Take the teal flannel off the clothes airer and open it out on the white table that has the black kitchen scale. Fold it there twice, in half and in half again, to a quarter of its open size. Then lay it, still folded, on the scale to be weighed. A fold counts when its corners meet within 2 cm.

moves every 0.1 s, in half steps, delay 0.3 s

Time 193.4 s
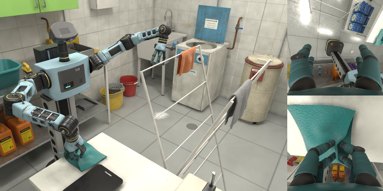C529 R421705465497598520432513427000t518494631i519510632m481512630r481499629e350644482 L527640621481594472460467415112t519566631i519434631m481434631r481566631e472618666

R507490510483494546500
R508490512483494546500e597494543
R507492510483494546500e597502549
R505490509483496543500
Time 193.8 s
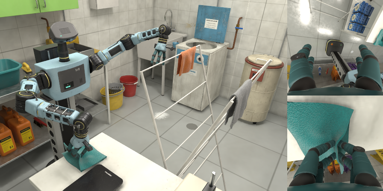C529 R422703466469595508433484427000t518494631i519510632m481512630r481499629e367641486 L527640621481594472460467415112t519566631i519434631m481434631r481566631e472618666

R504492507486496535500
R503494506491496525500
R498498504495498515500
R497498503
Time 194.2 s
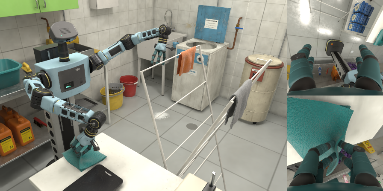C529 R423702467449586500441464428000t518494631i519510632m481512630r481499629e378641492 L527640621481594472460467415112t519566631i519434631m481434631r481566631e472618666

hold
hold
hold
hold
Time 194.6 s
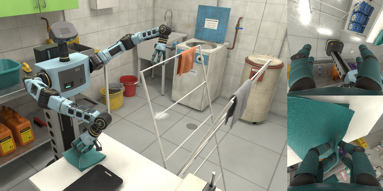C529 R423701467441581497445457429000t518494631i519510632m481512630r481499630e384643496 L527640621481594472460467415112t519566631i519434631m481434631r481566631e472618666

hold
R494500500
hold
hold
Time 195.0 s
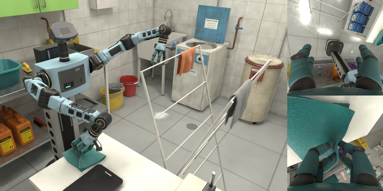C529 R423701468441581496445457429000t518494631i519510632m481512630r481499630e385643496 L527640621481594472460467415112t519566631i519434631m481434631r481566631e472618666

hold
hold
R499496501
R497492503
